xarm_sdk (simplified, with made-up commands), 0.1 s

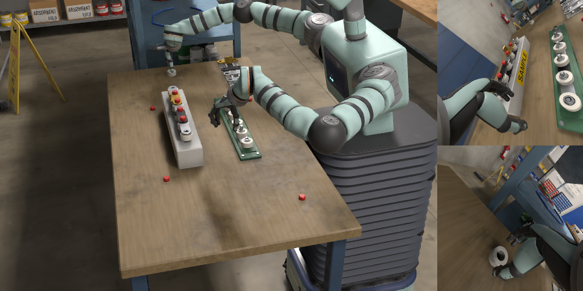R 592 -604 38, 0 0 -100, 1 -100 0, 53, tips 12 7 105, 20 72 106, 5 72 105. L 505 98 132, 0 0 -100, -71 70 0, 50, tips 13 -8 105, 20 -70 105, 5 -70 105. Base. Camera 771 1465 936, -15 -83 -53, -98 20 -4
right.set_servo_cartesian([592.3, -604.2, 38.0, 179.9, 0.0, 0.4])
right.set_gripper_position(555)
right.move_thumb(12.4, 6.6, 104.6)
right.move_index(20.1, 72.2, 105.6)
right.move_middle(5.0, 71.6, 105.4)
left.set_servo_cartesian([505.1, 97.7, 132.0, 180.0, -0.1, -134.7])
left.set_gripper_position(525)
left.move_thumb(12.8, -8.0, 104.5)
left.move_index(19.9, -70.5, 105.3)
left.move_middle(5.3, -70.3, 105.3)
base.move(0.0, 0.0, 0.0)

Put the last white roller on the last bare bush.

right.set_servo_cartesian([591.9, -604.1, 23.9, 179.9, 0.0, 0.4])
right.set_gripper_position(484)
right.move_thumb(12.4, 9.7, 104.6)
right.move_index(19.2, 69.8, 105.6)
right.move_middle(5.0, 68.7, 105.4)
left.set_servo_cartesian([505.2, 97.5, 132.0, 179.9, -0.1, -134.7])
left.set_gripper_position(530)
left.move_thumb(12.9, -7.3, 104.5)
left.move_index(19.9, -70.6, 105.3)
left.move_middle(5.3, -70.4, 105.3)
